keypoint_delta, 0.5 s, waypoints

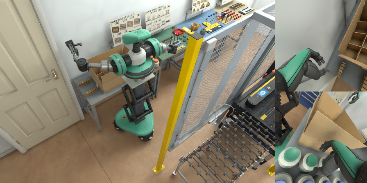R 38 1586 1812, 0 100 0, -94 0 -34, 65, tips 15 7 124, 24 87 125, 6 87 125, -10 40 66, -21 39 60. L -642 1383 1603, 3 97 -26, 10 -26 -96, 17, tips 15 -31 124, 24 -62 125, 6 -63 125, -10 -40 66, -21 -39 59. Base. Camera 1765, 1 78 63, 100 -1 0

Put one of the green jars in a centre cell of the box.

R500542499500501501500501499t500500500i500499500m500500500r500500500l500500500 L500500500501499496500501504t500500501i500500500m501500500r500500500l501500499 B500500500
